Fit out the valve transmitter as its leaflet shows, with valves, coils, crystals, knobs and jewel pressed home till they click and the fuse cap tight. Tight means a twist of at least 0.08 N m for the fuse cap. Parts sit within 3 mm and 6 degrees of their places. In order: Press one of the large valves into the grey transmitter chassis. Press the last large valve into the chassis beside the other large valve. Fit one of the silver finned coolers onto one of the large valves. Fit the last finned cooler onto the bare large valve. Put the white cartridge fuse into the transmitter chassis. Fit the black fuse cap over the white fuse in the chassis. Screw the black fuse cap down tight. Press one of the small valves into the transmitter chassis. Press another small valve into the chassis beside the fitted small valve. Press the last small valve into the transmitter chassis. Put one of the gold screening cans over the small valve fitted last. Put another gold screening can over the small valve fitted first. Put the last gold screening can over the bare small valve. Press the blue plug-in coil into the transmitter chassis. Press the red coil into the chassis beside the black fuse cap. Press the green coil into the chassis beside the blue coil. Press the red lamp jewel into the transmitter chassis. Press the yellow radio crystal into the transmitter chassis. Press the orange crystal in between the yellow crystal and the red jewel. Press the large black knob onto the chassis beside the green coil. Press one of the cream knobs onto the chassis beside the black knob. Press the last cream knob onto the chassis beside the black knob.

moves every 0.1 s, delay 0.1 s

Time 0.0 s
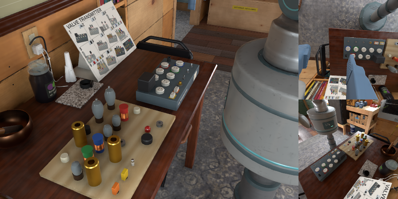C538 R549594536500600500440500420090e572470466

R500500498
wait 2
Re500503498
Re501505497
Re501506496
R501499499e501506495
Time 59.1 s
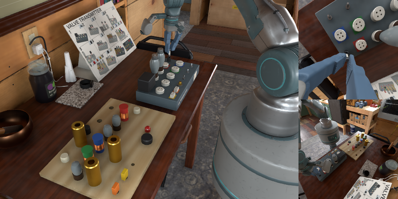C538 R527651549495600498407495464008e561537476

R500505498498501503500
hold
R501502498
R500503498
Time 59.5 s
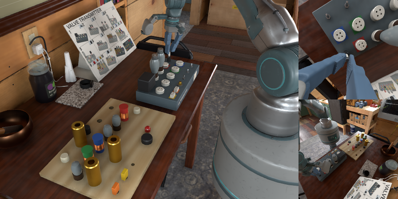C538 R527653549492600497407491465008e562538477

R500505498500499500500
hold
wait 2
R501504498
R501505498
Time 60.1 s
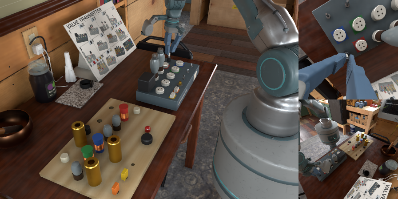C538 R527654549492600497407491465008e562539477

hold
R501501498501500500500
hold
hold
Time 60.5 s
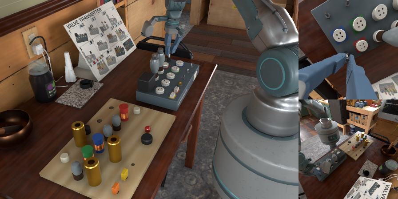C538 R527655549492600497407491465008e562539477

R500504498
R500507498500500500500
R500509498
R500508498
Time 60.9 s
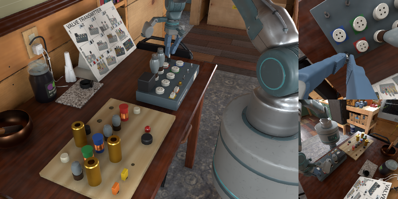C538 R527657549492600497407491465008e561540478

R500506498
R500503498500500500515
R500501498500500500508
hold
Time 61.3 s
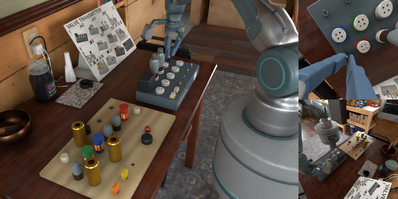C538 R527659549492600497407491465013e561541478

hold
hold
hold
hold
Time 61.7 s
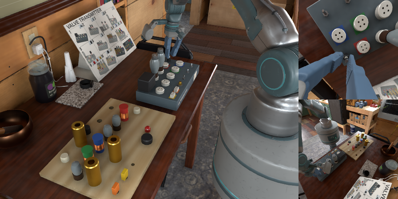C538 R527659549492600497407491465016e561541478

R499498499
R499495499
R499483499
R499470499
R500455499
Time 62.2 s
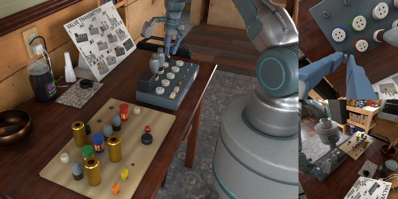C538 R526652549492600497407491465016e562537476

R499446496
R494444487
R487451475
R477468461500501499500
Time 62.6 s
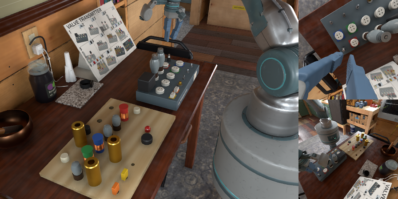C538 R523630544492600498407491464016e563525467

R470485450500501499518
R463498446500501499500
R462502447500501499500
R463503447500501499500
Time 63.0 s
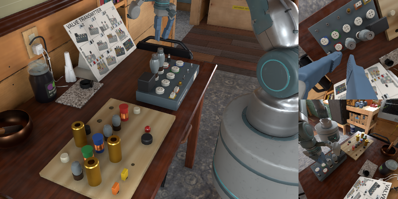C538 R509627524493600499406493466034e557516455

R465503446
R467503446500501499500
R467503447
R467505447499501500500
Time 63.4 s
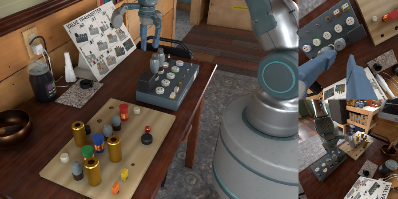C538 R495628503495600500406495467034e551512444

R467507446499501500500
R466508445500501499500
R465507444500501499500
R464505444
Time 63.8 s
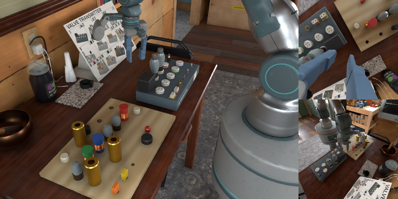C538 R480631480497600500405497469034e543511434

R464503445500501500500
R466503445500501500500
R467504444499501500500
R466505446499501499500
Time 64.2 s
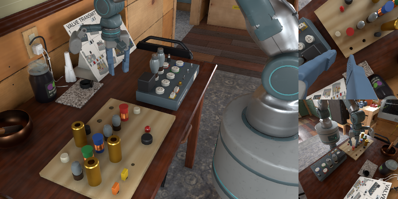C538 R466632458498600500404498470034e536512424

R463506449500501499500
R463507449
R465509449500501500500
R469516453
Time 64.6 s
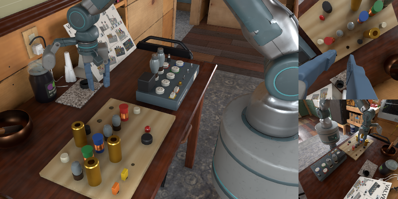C538 R450635437500600501404500472034e526517415

R474525461499501500500
R483532475
R491532489
R498521498
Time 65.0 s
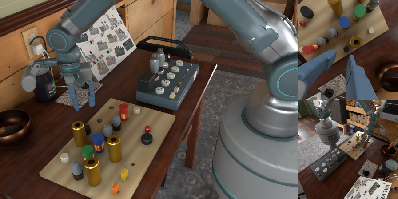C538 R441648425501600501404501473034e516526410

hold
hold
hold
hold
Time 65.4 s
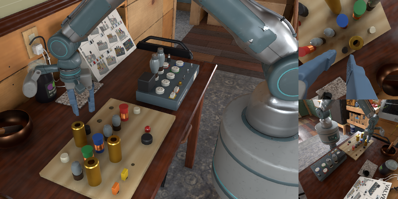C538 R441648425500600500404500473034e516527411

hold
R501501501
R502501502
hold
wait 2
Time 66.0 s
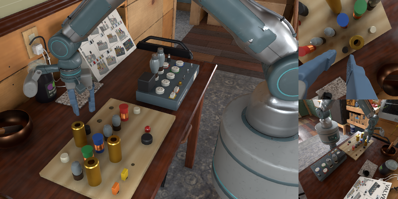C538 R442649425500600500404500473034e516527411

R500509500
R500519500
R499529500
R499534500
R500538499
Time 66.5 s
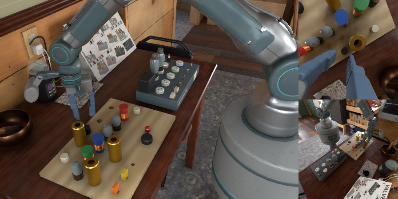C538 R441657425500600500404500473034e511533412

R502537499
R502528499
R503518500
R503508500
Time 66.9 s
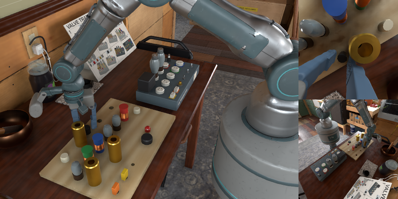C538 R441670425500600500404500473034e507540412

R504504501
R503501501
hold
hold
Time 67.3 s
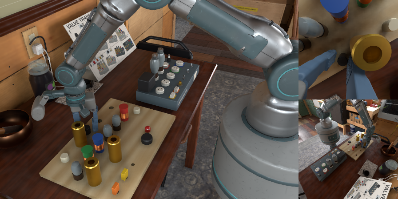C538 R442672425500600500404500473034e507540412

R501500501500500500466
hold
hold
hold
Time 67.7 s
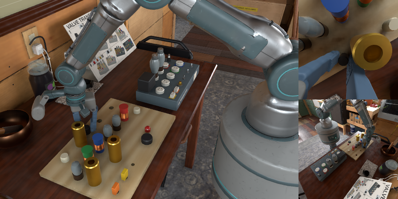C538 R442672425500600500404500473025e507540413

hold
R502497500
R502493500
R501488500
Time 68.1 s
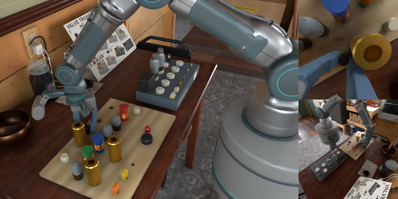C538 R442670425500600500404500473025e508539412

R500487500
R500491500
hold
hold
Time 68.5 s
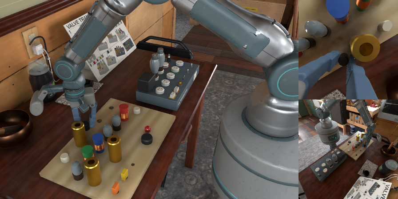C538 R442667425500600500404500473025e509537412

R502486502
R504471505
R511460516500498501500
R520461528500497500500
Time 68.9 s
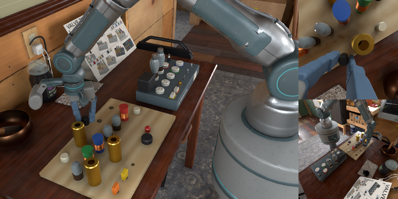C538 R443657428499600501404500472025e514530413

R530468540500495500500
R536476547500495499500
R537481552500494499500
R534483555500494499500
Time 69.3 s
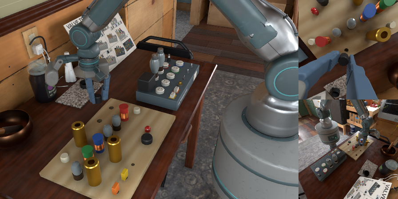C538 R456646446499600500406499465025e525520421

R535483554500494499500
R538484552501494499500
R539483553501494500500
R540484554501495499500
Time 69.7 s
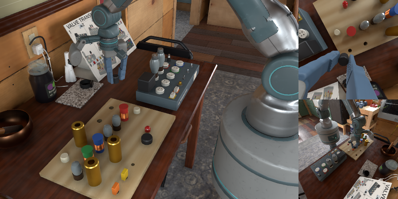C538 R471639468499600500410499456025e535515431

R538484554501495499500
R537485552501494499500
R537486552501494500500
R538487553500494500500
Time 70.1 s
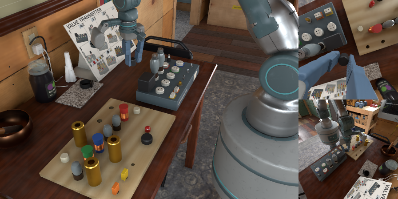C538 R487632490499600500414499449025e545512439

R539488554500494499500
R538487555501494499500
R537486555501495499500
R537484555501495499500
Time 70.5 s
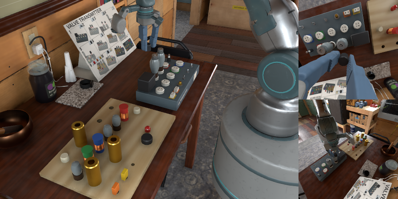C538 R502626513499600500418499442025e553513449

R537484555501494499500
R536486554501494500500
R537491553501494500500
R535499551501495500500
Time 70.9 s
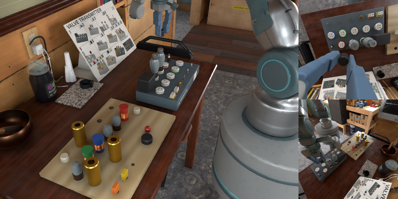C538 R518621535499600500424499435025e560518459

R527521540501496499500
R517544526501497499500
R506559510
R500561500
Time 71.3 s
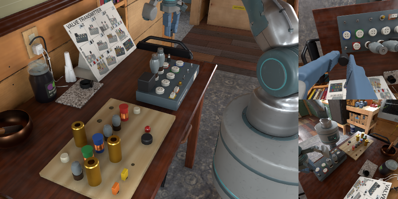C538 R526635548500600499427500432025e561529470

R497553496
R498542498
R500524499
hold
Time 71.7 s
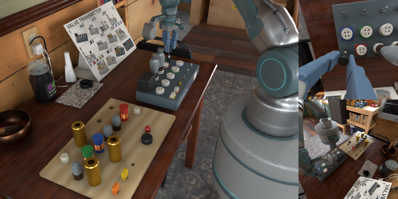C538 R526653548500600500427500432025e559537475

R500500498
hold
hold
hold
R500500497
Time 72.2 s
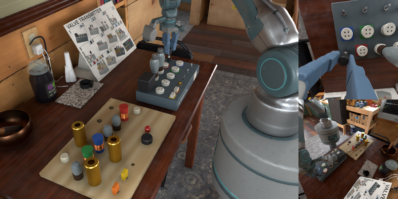C538 R526653548500600500427500432025e559537475

R499500497
R499500497
hold
hold
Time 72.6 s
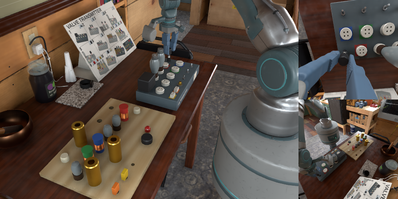C538 R525653547500600500427500432025e558537474

hold
R502501499
R503503499499500500500
R502508498
R501513498500500500500
R500514498
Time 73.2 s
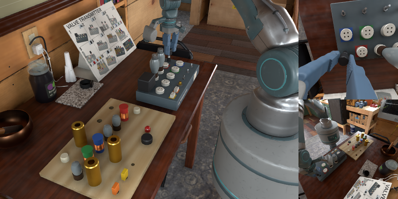C538 R526655547500600499427499432025e558538476

R500511498
R500506499
R500503499
hold
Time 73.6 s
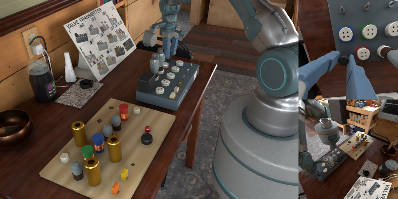C538 R526658547500600500427500432025e558540476

hold
R499501501501522500500
R497501503501545500500
R498501505501556500500
R499501505501556500500
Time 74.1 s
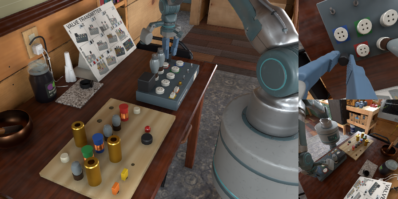C538 R525658548500600500406500466025e558541477

R501501506501556500500
R502501506501556500500
R503501505501555499500
R503501505500555499500
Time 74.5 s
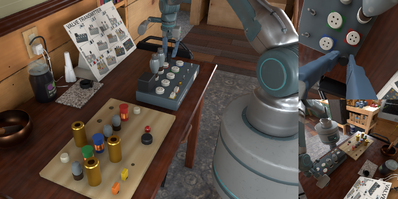C538 R525658551500600500411500545025e558543478

R504500504500556500500
R505500503501556500500
R505500502501556499500
R505500501500556499500
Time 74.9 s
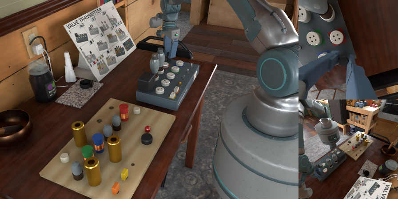C538 R527658552500600500469500595025e559543479

R506500500500556499500
R505500499500556499500
R505500498500556499500
R504500497500552499500
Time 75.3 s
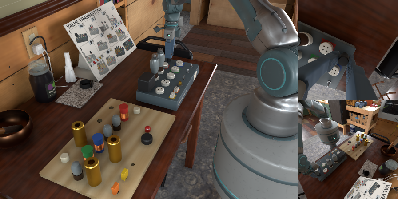C538 R530659552500600500547500588025e560542479

R502500498500534500500
hold
hold
R499500501500500500500
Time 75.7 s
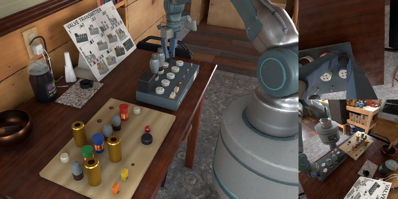C538 R531659551500600500578500563025e560541478

hold
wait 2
R500500500501500500515
R500500500501500500511
hold
